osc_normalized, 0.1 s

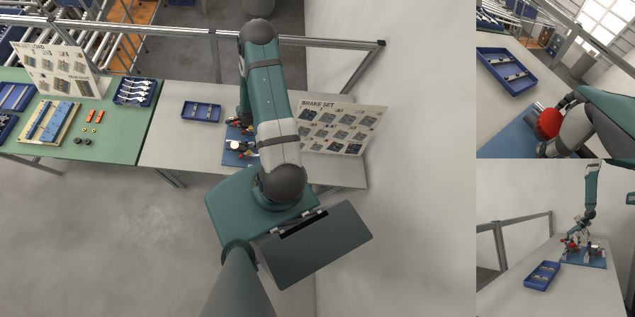R 518 -97 118, 5 11 -99, 92 -40 0, 46, tips 15 5 124, 16 89 125, 6 43 74. Base. Head -25 68. Camera -8 149 1002, 34 -16 -93, -42 -91 0

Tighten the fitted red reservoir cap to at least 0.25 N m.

[0.007, 0.003, 0.000, -0.057, 0.014, 0.080, 0.04, 0.000, 0.000, 0.000, 0.000, 0.000, 0.000, 0.000, 0.000, 0.000, 0.000, 0.000, 0.000, 0.000, 0.000]
